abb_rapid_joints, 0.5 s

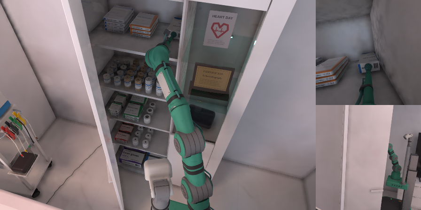R joints -37 27 -4 49 -72 55 -140, 804 328 1374, 98 -3 -18, -3 -100 0, 0. Torso joints 380. Camera -277 130 1995, 66 17 -73, 27 -96 3
MoveAbsJ [-37.0,27.2,-3.9,49.2,-71.6,55.2,-140.0], vmax, fine, tool0;
g_MoveTo 0.0;
Set_torso [379.9];

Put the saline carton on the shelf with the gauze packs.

MoveAbsJ [-36.7,27.7,-4.0,48.7,-71.3,54.9,-140.2], vmax, fine, tool0;
